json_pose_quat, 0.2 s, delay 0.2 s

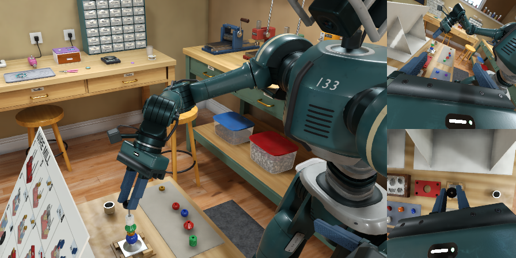R 536 -10 142, 43 24 -87, 48 -88 0, 24. L 337 314 246, 24 -96 -17, -95 -27 17, 110. Base. Camera 597 636 630, -28 -85 -44, -95 31 0
{"right": {"position": [0.536, -0.010, 0.142], "rotation": [0.063, -0.937, -0.238, -0.247], "gripper": 0.024}, "left": {"position": [0.337, 0.314, 0.246], "rotation": [0.438, 0.641, -0.416, 0.474], "gripper": 0.110}, "base": [0.000, 0.000, 0.000]}

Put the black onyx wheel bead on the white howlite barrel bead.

{"right": {"position": [0.536, -0.010, 0.115], "gripper": 0.039}}
